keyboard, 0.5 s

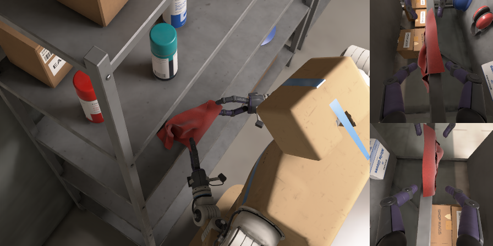R 120 1631 778, -99 3 -10, -3 -100 0, 59, tips 0 -38 146, 0 38 147. L 25 1635 638, -19 2 98, 0 100 -2, 59, tips 0 38 146, 0 -38 146. Camera 2578, 0 91 40, 100 0 0

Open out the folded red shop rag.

R> x18 thumb 0 8 0 index 0 -8 0 L> x17 thumb 0 -8 0 index 0 7 0
